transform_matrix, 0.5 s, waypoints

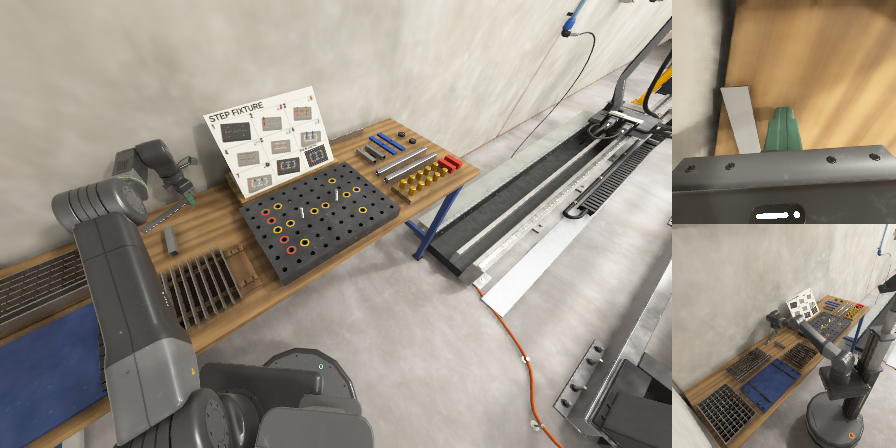R 455 -659 15, 0 0 -100, -89 45 0, 0. Base. Head -86 52. Camera -163 -79 663, 4 -62 -79, -100 -7 0
matrix: -0.451 -0.893 0.001 0.455 -0.893 0.451 -0.003 -0.659 0.002 -0.002 -1.000 0.015; gripper: 0.000
base: 0.000 0.000 0.000
head: -1.500 0.901

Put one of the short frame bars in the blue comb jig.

matrix: -0.457 -0.890 0.002 0.488 -0.890 0.457 0.000 -0.634 -0.001 -0.002 -1.000 0.039; gripper: 0.038
